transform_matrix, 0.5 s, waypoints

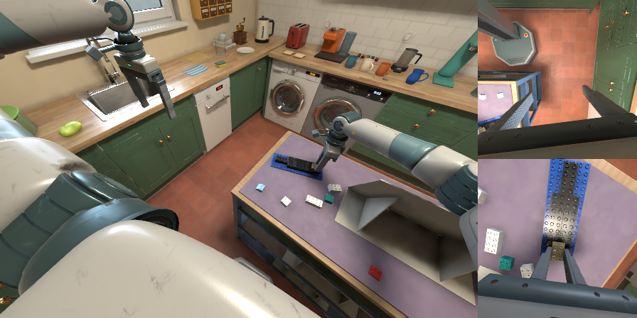R 711 -54 913, 0 0 -100, 98 18 0, 31. L 400 543 1204, 0 0 -100, 0 100 0, 128. Base. Camera 121 42 1532, 54 32 -78, 51 -86 0
right matrix: -0.183 0.983 0.000 0.711 0.983 0.183 0.000 -0.054 0.001 0.000 -1.000 0.913; gripper: 0.031
left matrix: -1.000 -0.001 -0.002 0.400 -0.001 1.000 -0.002 0.543 0.002 -0.002 -1.000 1.204; gripper: 0.128
base: 0.000 0.000 0.000

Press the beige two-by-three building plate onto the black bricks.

right matrix: -0.183 0.983 0.000 0.712 0.983 0.183 0.000 -0.053 0.000 0.000 -1.000 0.906; gripper: 0.001
left matrix: -1.000 -0.001 -0.002 0.400 -0.001 1.000 -0.001 0.543 0.002 -0.001 -1.000 1.204
